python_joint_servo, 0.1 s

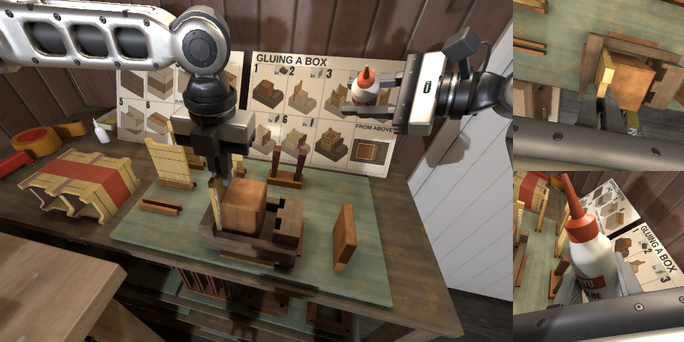R joints 47 24 -19 100 83 -69 107, 530 -54 265, 36 89 -28, 73 -8 68, 39. L joints 113 43 -102 116 106 -86 71, 379 147 164, 0 0 -100, 0 -100 0, 7. Torso joints 429. Base. Head 14 42. Camera 121 20 429, 72 18 -67, 24 -97 0
right.servo_j([0.826, 0.425, -0.338, 1.749, 1.457, -1.207, 1.875])
right.gripper.move(0.039)
left.servo_j([1.966, 0.752, -1.788, 2.025, 1.851, -1.501, 1.232])
left.gripper.move(0.007)
torso.move(0.429)
base.move(0.000, 0.000, 0.000)
head.move(0.244, 0.732)

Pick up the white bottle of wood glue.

right.gripper.move(0.037)
left.servo_j([1.952, 0.752, -1.796, 2.031, 1.834, -1.489, 1.236])
left.gripper.move(0.000)
